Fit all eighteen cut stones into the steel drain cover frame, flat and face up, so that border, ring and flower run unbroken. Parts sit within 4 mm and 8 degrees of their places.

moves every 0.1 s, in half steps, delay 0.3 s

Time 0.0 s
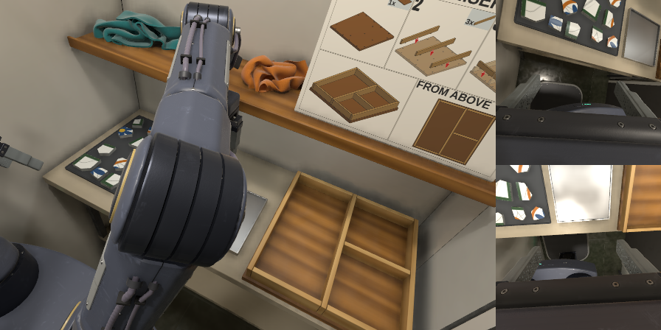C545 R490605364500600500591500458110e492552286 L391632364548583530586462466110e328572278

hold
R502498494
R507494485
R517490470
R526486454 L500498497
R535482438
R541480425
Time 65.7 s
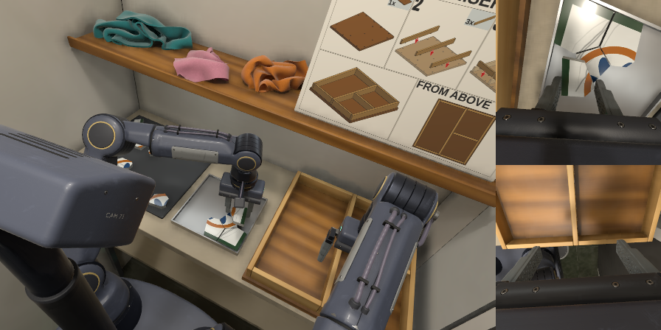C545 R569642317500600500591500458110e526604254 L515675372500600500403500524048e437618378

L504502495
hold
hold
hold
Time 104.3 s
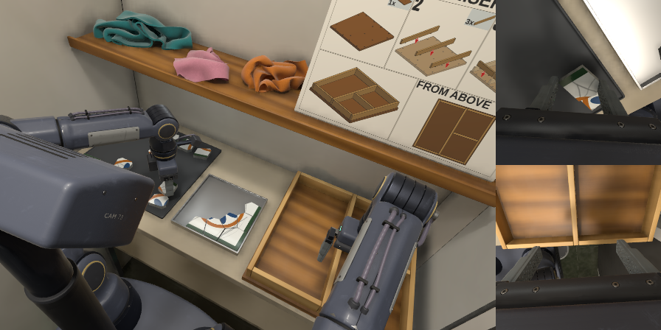C545 R568642317500600500591500458110e526604254 L463675392500600500535500406058e396604352

L600500495500496500500e578526559
L596496497498496499500e581528549
L601496498500494497500e589528537
L599498496501496498500e592528527
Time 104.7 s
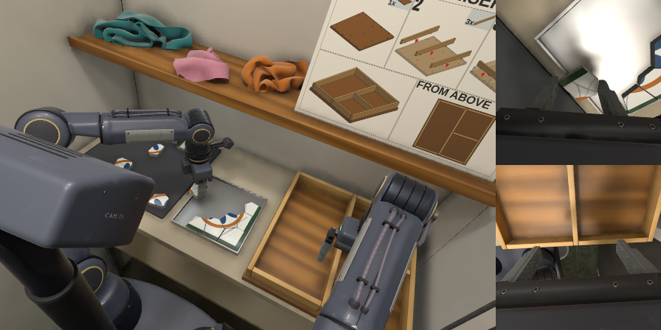C545 R569642317500600500591500458110e526604254 L486675392500600500538500408058e409608368

L590500494501496498500
L582502495501496498500
L557502498
L528504500
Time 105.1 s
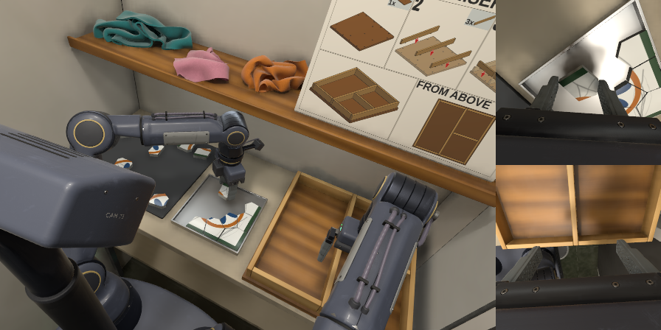C545 R569642317500600500591500458110e526604254 L507674392500600500541500409058e428614377

L510504500
hold
hold
L496500499
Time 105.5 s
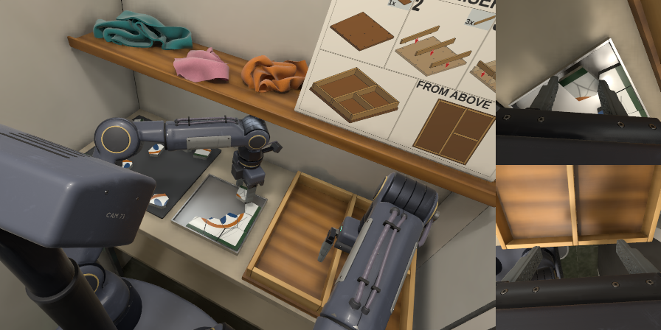C545 R569642317500600500591500458110e526604254 L518676392500600500543500410058e441619378

hold
hold
hold
hold
hold
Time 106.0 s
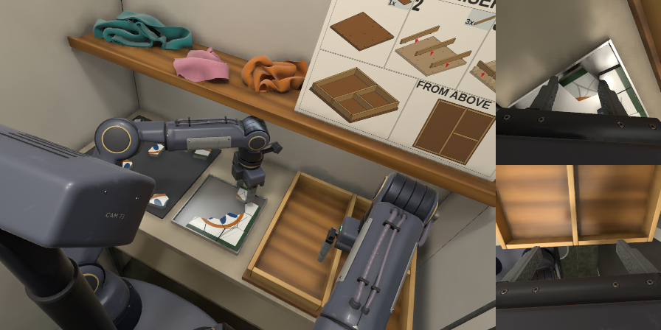C545 R569642317500600500591500458110e526604254 L518676391501600500543500410058e441619378

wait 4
L498500499
L498502499
L498504499
hold
L498502499
L500504500
hold
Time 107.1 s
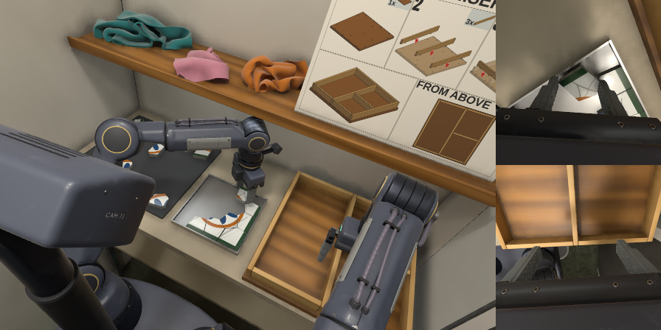C545 R569642317500600500591500458110e526604254 L518677391500600500543500410058e441619378

L497502500
L497502500
hold
L498498499
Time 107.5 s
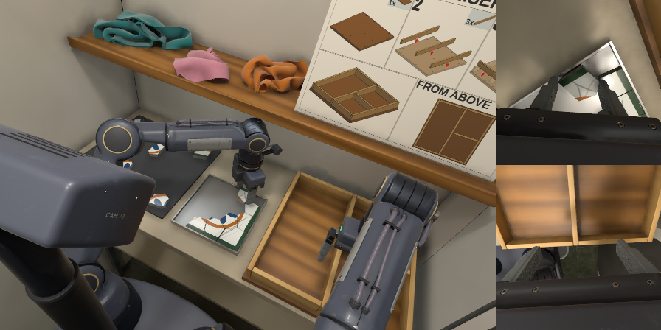C545 R569642317500600500591500458110e526604254 L518678392500600500543500410058e441619379

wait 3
L500498500
hold
L498498499500498500500
L498498499
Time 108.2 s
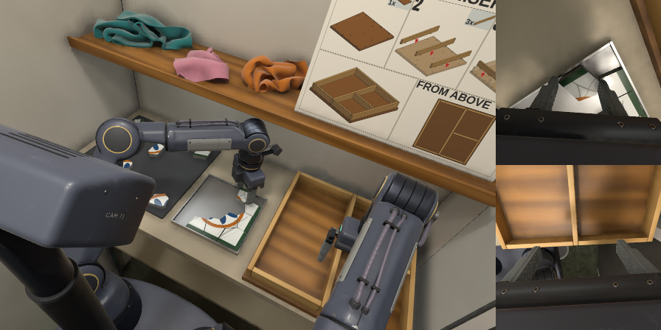C545 R569642317500600500591500458110e526604254 L518678392501600500543500410058e441619379

L498498499500500500500
hold
hold
L498498499500500500514
L498498499500500500508
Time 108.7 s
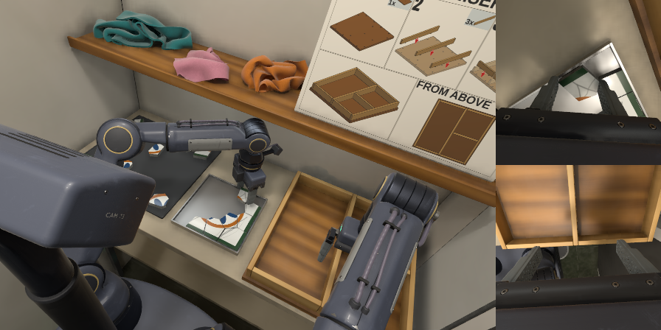C545 R569642317500600500591500458110e526604254 L519678392500600500543500410058e442619379

hold
hold
hold
hold
hold
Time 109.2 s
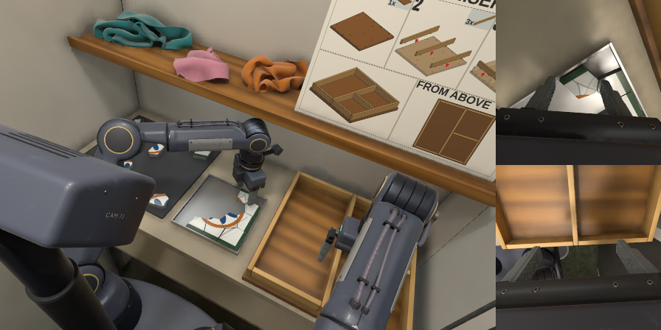C545 R569642317500600500591500458110e526604254 L519678392500600500543500410066e442619379

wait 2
L497494500
L496490502
L491486505500498500500
L472488521500490500500
L451490540500484500503
L433494553500478500500
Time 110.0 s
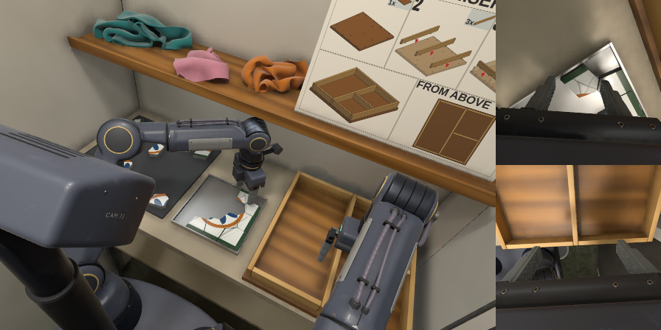C545 R569642317500600500591500458110e526604254 L519677392500600500543500410066e442619378

L421494564500474500500
L418496567500474500500e440496507
L417498569500474500497e442498507
L415498568500472500500e446496502
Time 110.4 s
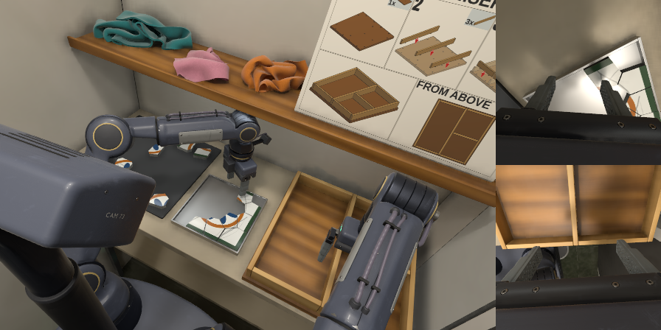C545 R569642317500600500591500458110e526604254 L510675399500600500553500415066e434617379

L417498566500472500500e453496500
L415498568500474500500
L418496567500474500500
L417498566502474501500
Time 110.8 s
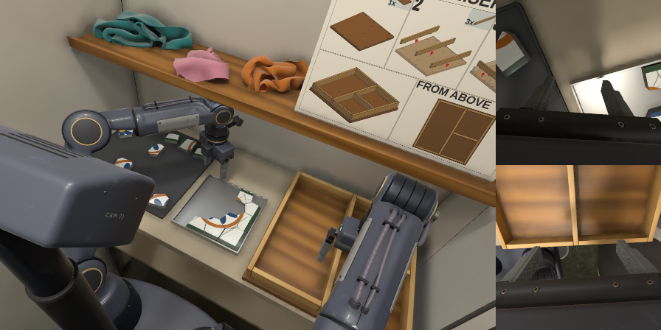C545 R569642317500600500591500458110e526604254 L492675414500600500569500427063e422616379

L417500566502474501500
L418502567500474500503
L421502567500472500500
L419500566500472500500
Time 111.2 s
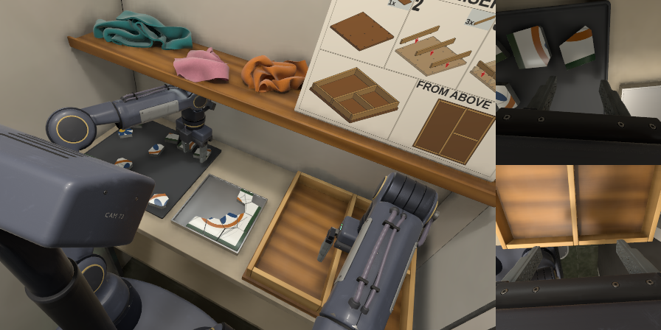C545 R568642317500600500591500458110e526604254 L474675428500600500582500442063e413616379

L417498566502474501500
L417498566502474501496e484524523
L419498566500474500500
L415500568500472500496
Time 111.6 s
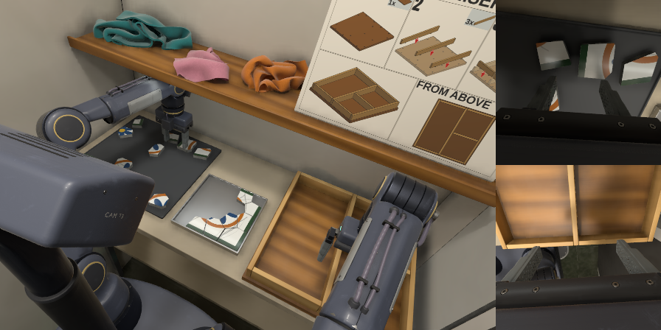C545 R568642317500600500591500458110e526604254 L457675443501600500592499460066e409618381

L418500564502474501500
L416500563502474501500
L423500558500474500500
L440502547500480500500
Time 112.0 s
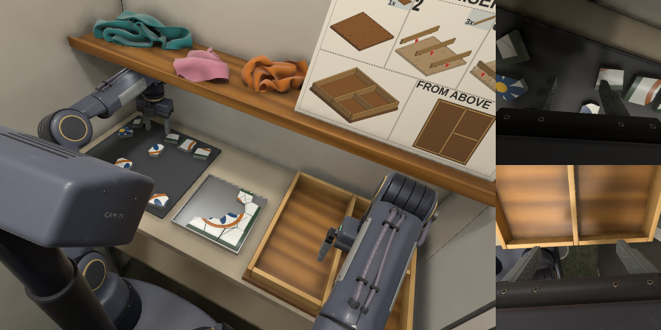C545 R568642317500600500591500458110e526604254 L439675457500600500598499479062e406624387

L464502530502488501503
L482500516
L493498505502498501500
hold
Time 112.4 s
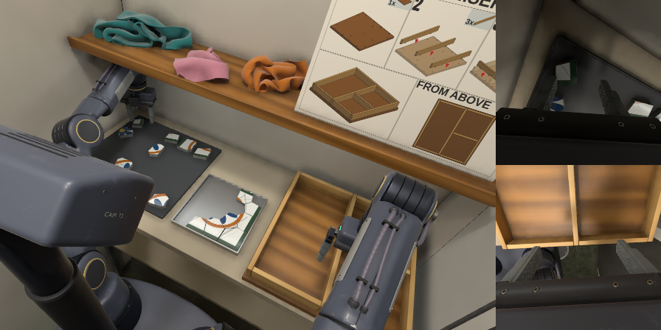C545 R568642317500600500591500458110e526604254 L424675468501600500600499496062e408633395

L500500497500500500497
hold
hold
L501498498
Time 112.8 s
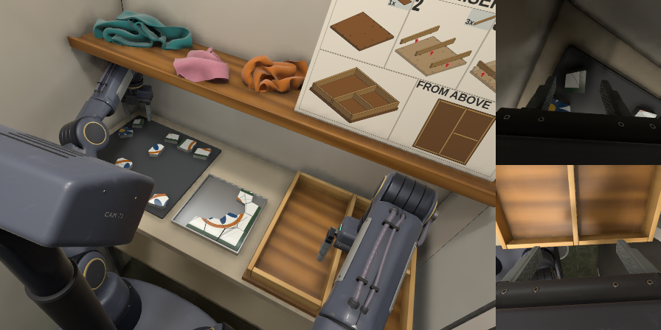C545 R568642317500600500591500458110e526604254 L420676472500600500600500500065e410636397

L501498498500500500506
hold
hold
hold
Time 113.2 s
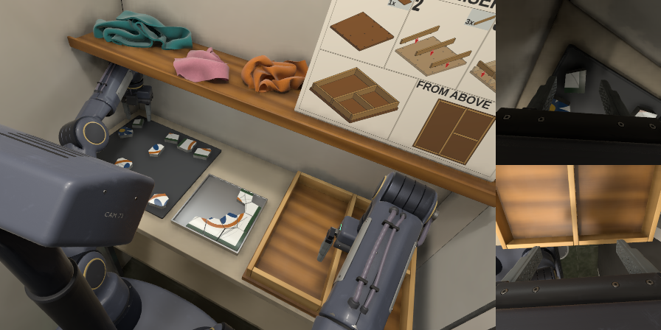C545 R568642317500600500591500458110e526604254 L421676472500600500600500500060e410636397

hold
L500498497
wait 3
L500502497
L501508496
L501512496
L500514497
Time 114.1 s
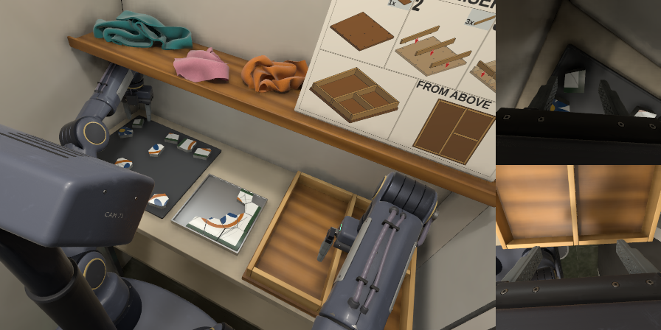C545 R568642317500600500591500458110e526604254 L421676472500600500600500500061e410636397

L500512497
L500510497
hold
hold
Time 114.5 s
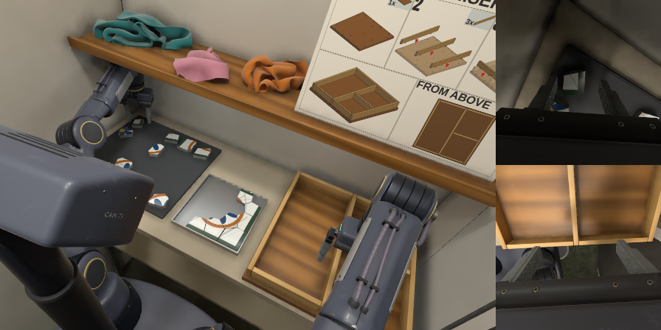C545 R568642317500600500591500458110e526604254 L421678471500600500600500500061e408635396

L500498500500500500496
hold
hold
hold
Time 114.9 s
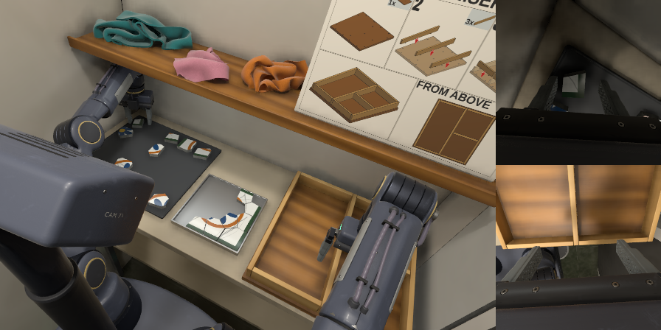C545 R568642317500600500591500458110e526604254 L421680471500600500600500499061e407635396

L500498497500500500496
hold
L500498497500500500496
hold
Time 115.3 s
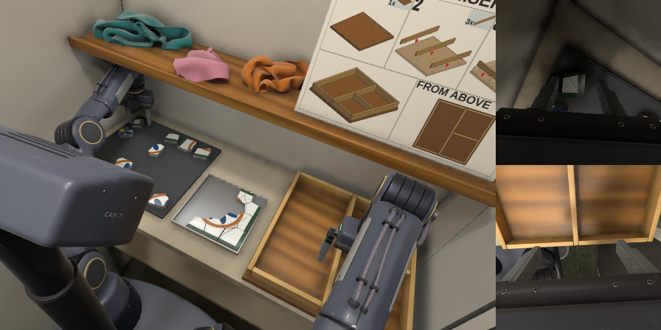C545 R568642317500600500591500458110e526604254 L421680471500600500600500499057e408635396

L498498499501500498496
hold
L500498497500500500496
hold
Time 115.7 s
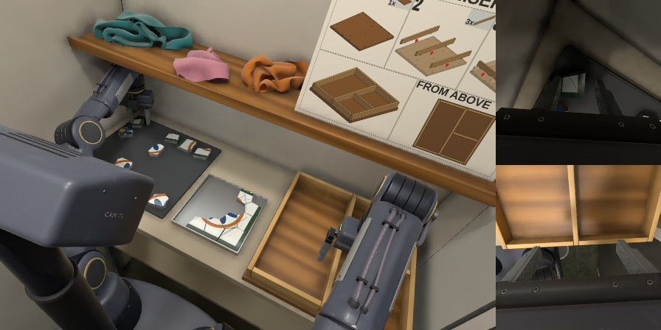C545 R568642317500600500591500458110e526604254 L421680471500600500600500500048e408635396

L500500497502500501496
hold
L498498499500500500496
hold
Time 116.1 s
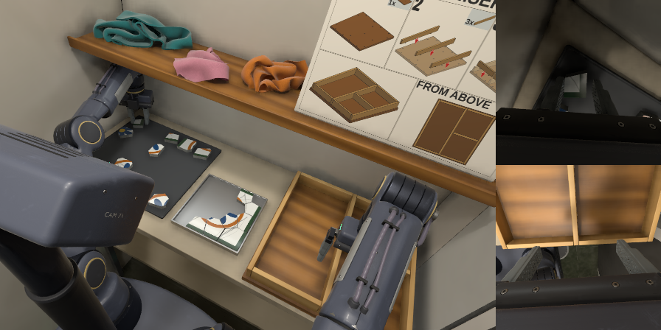C545 R568642317500600500591500458110e526604254 L421680471500600500600500499041e407635396

L501498498500500500496
L500498497
L500498497500500500496
L498498499
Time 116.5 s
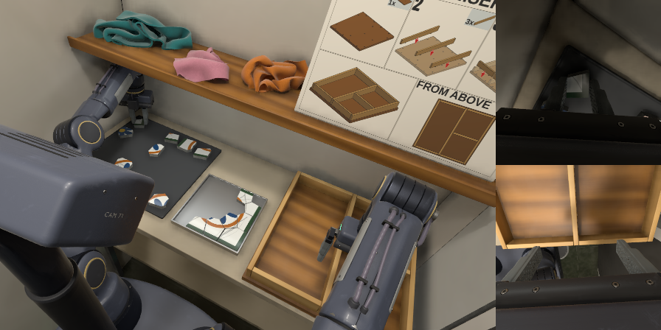C545 R568642317500600500591500458110e526604254 L421680471500600500600500499033e407635396

L498498499500500500505
hold
L500498497
hold
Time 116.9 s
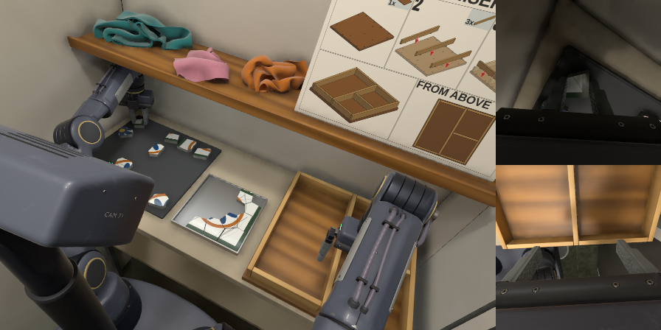C545 R568642317500600500591500458110e526604254 L421680471500600500600500499032e407635396

L501496498
L500492500
L498488499
L500486497
L508484494500498500500
L517482486500496500500
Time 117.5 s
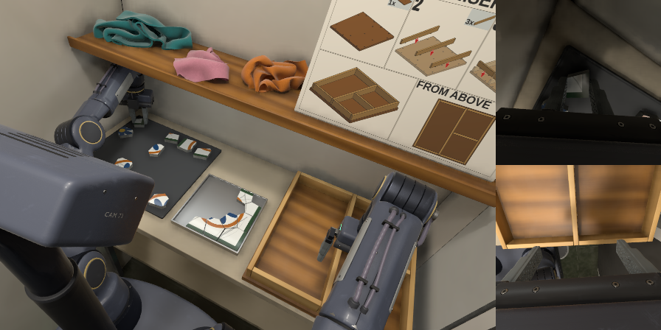C545 R568642317500600500591500458110e526604254 L421679471500600500600500500032e408635396

L540484468500490500500
L561490449500482500500
L576494436500478500500
L580494431501478498500e494456461
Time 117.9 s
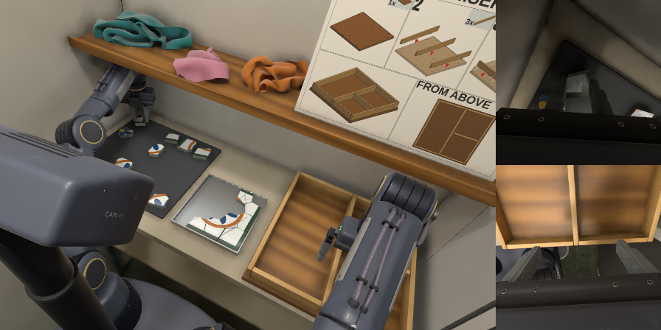C545 R568642317500600500591500458110e526604254 L423676470500600500600500501032e409634395

L580494431501478498500
L581494434498478499500
L579496436498478499500
L583498431500476500500
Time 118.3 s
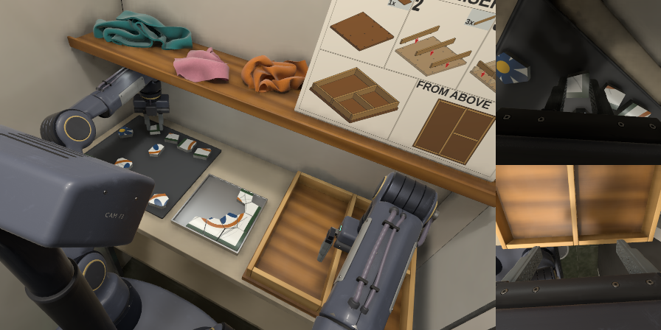C545 R568642317500600500591500458110e526604254 L440675456500600501598500518032e408623387

L582500433500478500500
L585500432498478499500
L582500436498478499500
L581498434500478500500
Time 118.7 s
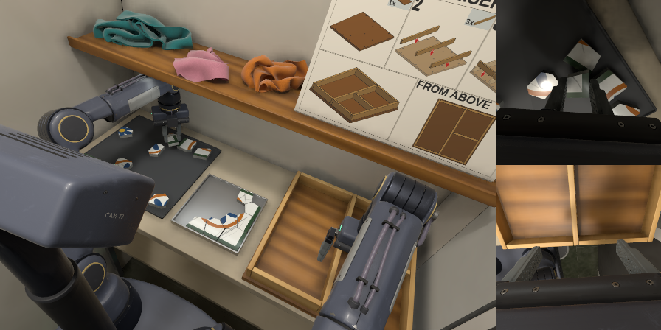C545 R568642317500600500591500458110e526604254 L458675443499600501594500534032e411617380

L583498431501478498500
L582498433501478498500e532494493
L582500433498476499500
L578500435498478499500
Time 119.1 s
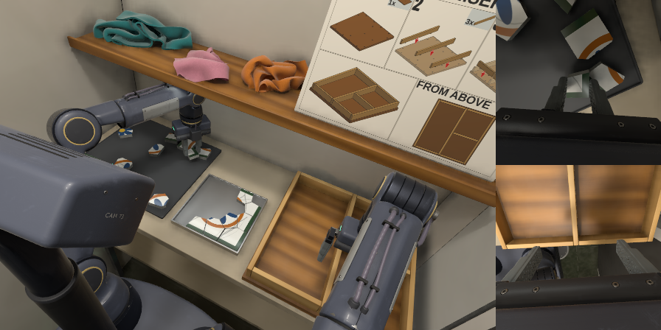C545 R569642317500600500591500458110e526604254 L476675429499600500587500549032e417614377

L576500436500478500500
L576500433500478500500
L579500433500478500500
L581498434501478498500
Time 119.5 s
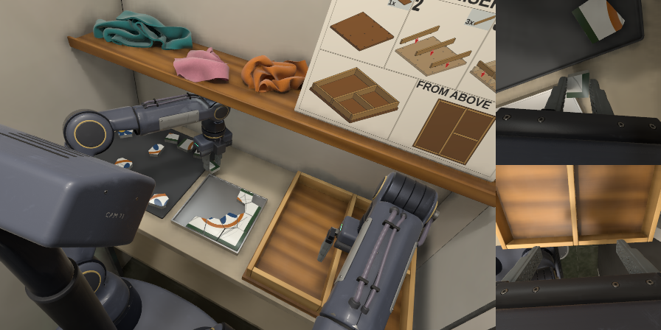C545 R569642317500600500591500458110e526604254 L494675415500600500578500563032e425613375

L579498436501478498500
L579498433500476497500e560514487
L574498439498478499500e559516489
L565498447500482500500
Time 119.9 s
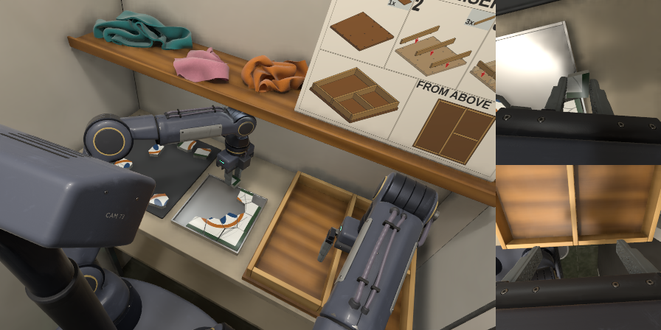C545 R569642317500600500591500458110e526604254 L511675401499600501566500575032e437613372

L542500465500488500500
L522502479
L508502494500498497500
L501502498
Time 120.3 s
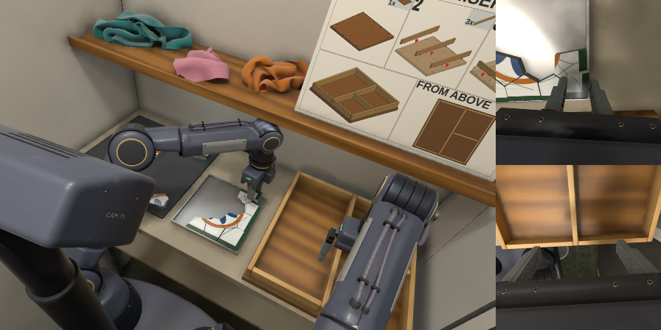C545 R569642317500600500591500458110e526604254 L527675389499600500554500584032e450616369

hold
hold
hold
hold
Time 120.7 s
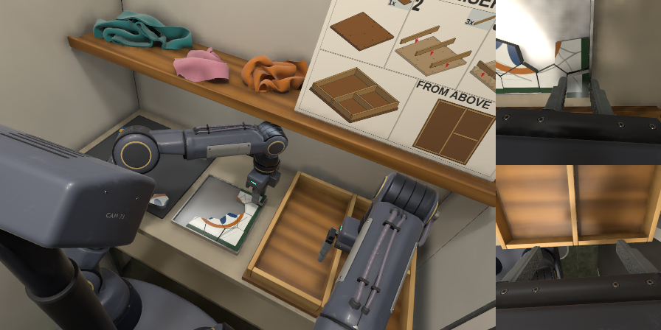C545 R569642317500600500591500458110e526604254 L529676388500600500553500585032e453617368

hold
L496498499
hold
L497498500
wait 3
L498500499
L498502499500498500500
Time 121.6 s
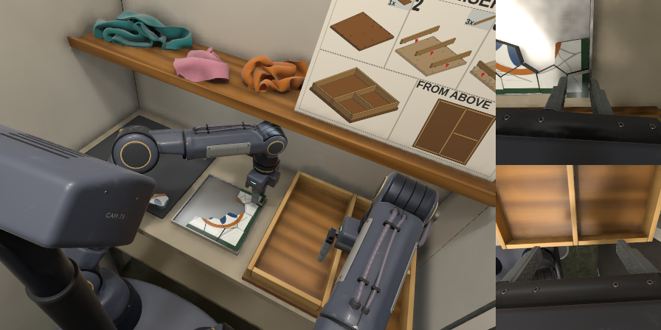C545 R569642317500600500591500458110e526604254 L529676388500600500553500585032e453617368

L498502499
hold
hold
hold
L498498499
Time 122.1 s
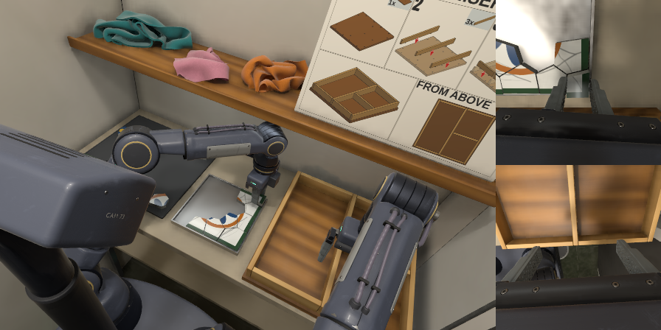C545 R569642317500600500591500458110e526604254 L529677388500600500552500585032e453617368

hold
L498500499
L497502497
L497502497
L498502499
hold
L497502500
hold
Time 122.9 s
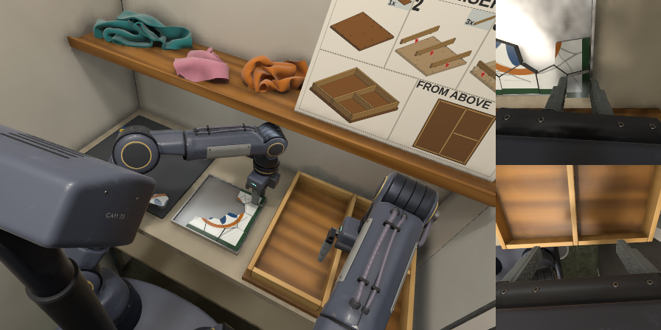C545 R569642317500600500591500458110e526604254 L529677388500600500552500585032e453617368

hold
hold
L498498499500500500514
L498500499500500500508
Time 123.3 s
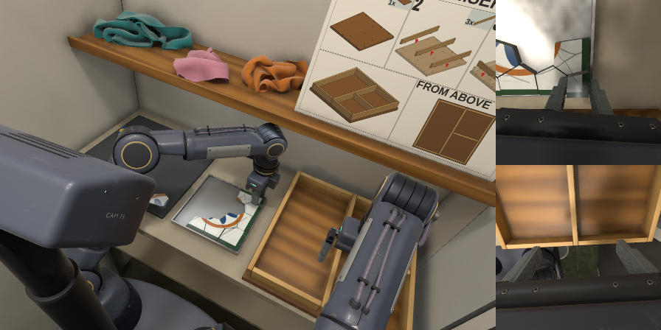C545 R569642317500600500591500458110e526604254 L529678388500600500552500585032e453617368

hold
hold
hold
hold
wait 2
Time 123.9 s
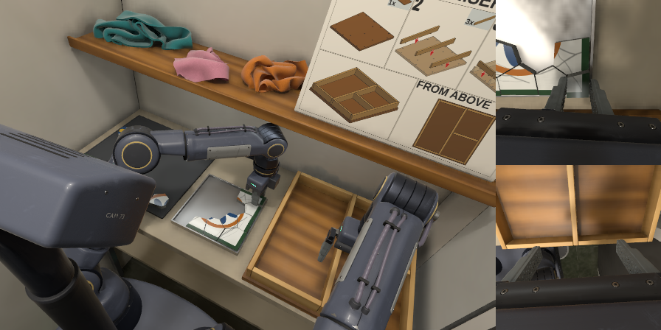C545 R569642317500600500591500458110e526604254 L529678388500600500552500585032e453617368

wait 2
L498496499
L498492499
L496490499
L492488504500500500504
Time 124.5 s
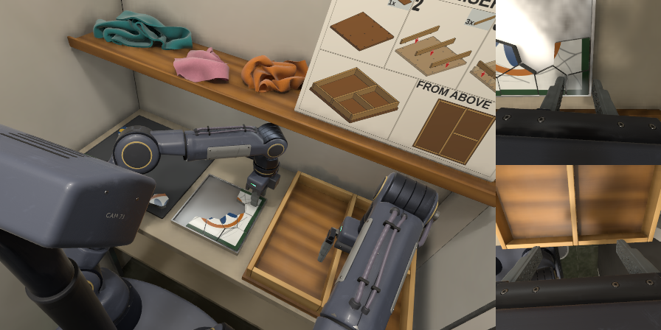C545 R569642317500600500591500458110e526604254 L529678388500600500552500585040e453617368

L476488519
L461488538500498500507
L440492554500494500500
L429496561500494500515
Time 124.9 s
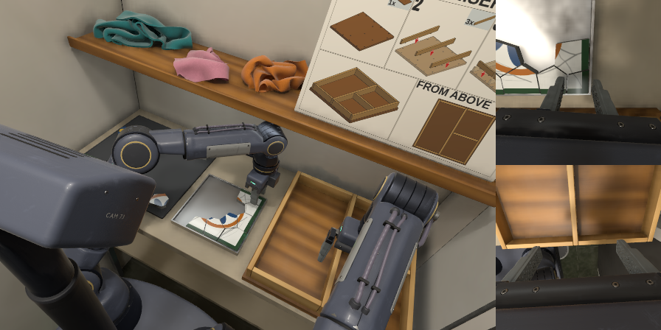C545 R569642317500600500591500458110e526604254 L528676388500600500552500585040e453617368

L422498565500494500500
L424502567500494500507
L425502565500494500500e451498519
L428500565500494500504e456502518
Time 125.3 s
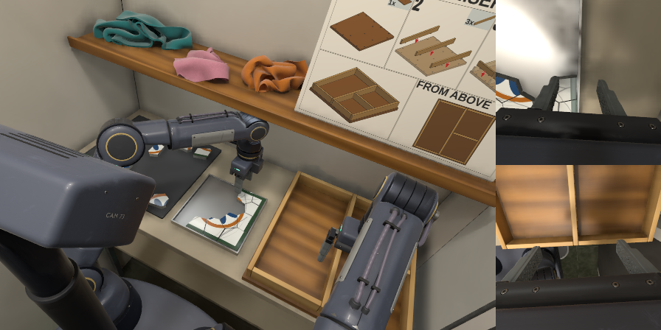C545 R569642317500600500591500458110e526604254 L515675400500600500549500587055e444614371

L425500568502494501500e459502515
L425500568502494501500
L425498568500494500500
L428498568500494500500
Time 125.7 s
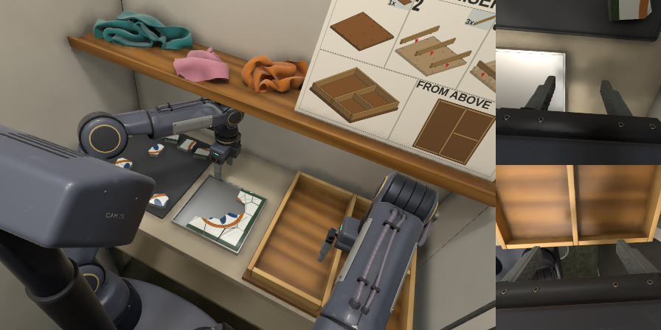C545 R569642317500600500591500458110e526604254 L500676414500600500545500589066e433613374

L429498566500494500500
L428496568500494500500
L431494567500494500500
L434496564502494501500
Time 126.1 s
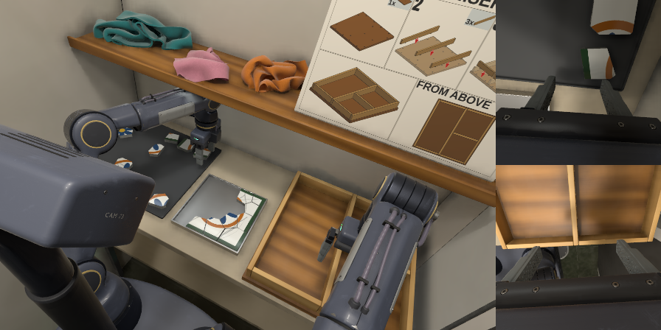C545 R569642317500600500591500458110e526604254 L484676429500600500541500591066e426614377

L452500546
L466502529500498500500
L483502514500498500500
L493502505
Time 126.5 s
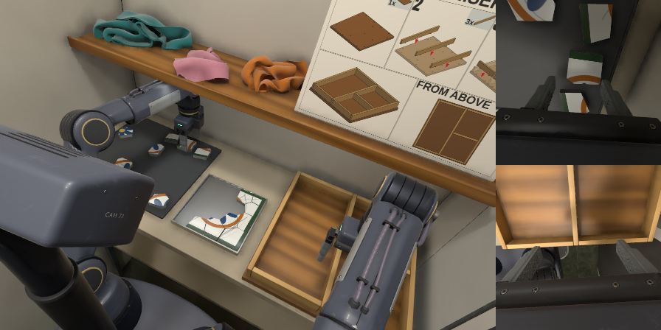C545 R568642317500600500591500458110e526604254 L470675443500600500537500593066e422617381

hold
hold
hold
hold
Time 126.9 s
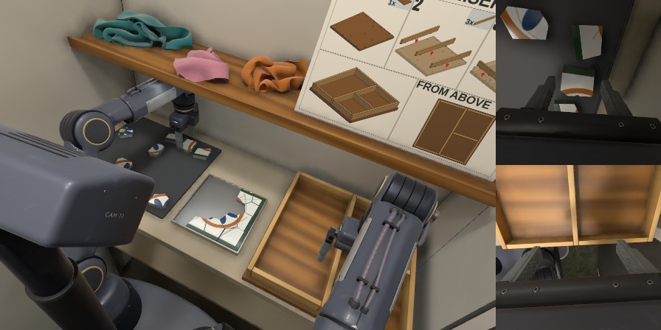C545 R568642317500600500591500458110e526604254 L467676446500600500536500593066e421618382

hold
L500498497
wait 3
L500502497
L500508497
L498512499
L497516500
L498514499
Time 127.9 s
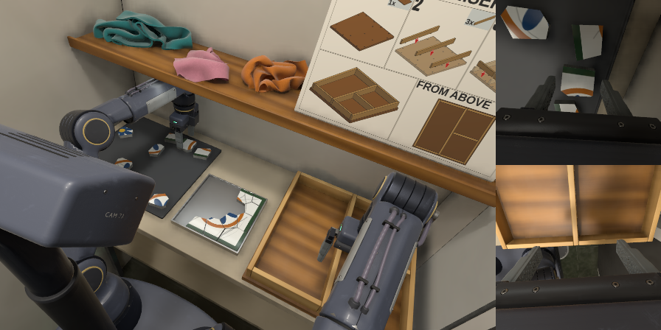C545 R568642317500600500591500458110e526604254 L467676446500600500536500593066e421618382

L500510497
hold
hold
L498498499501500498496
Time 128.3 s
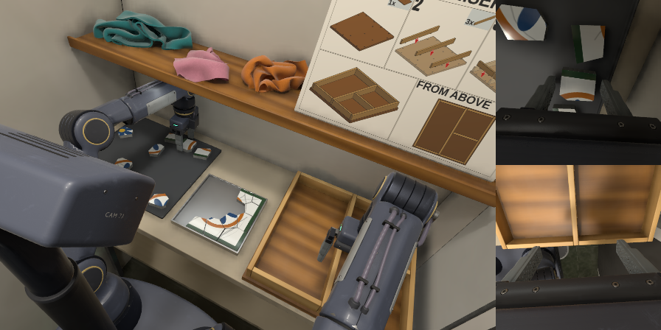C545 R568642317500600500591500458110e526604254 L467679446499600500536500593066e421618383

hold
L498498499500500500500
L500498500500500500496
hold
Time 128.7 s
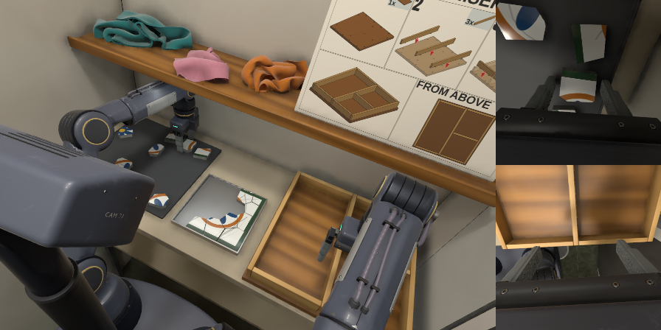C545 R568642317500600500591500458110e526604254 L467680446500600500536500593066e421618382

L498498499500500500496
hold
L498500499500500500496
hold
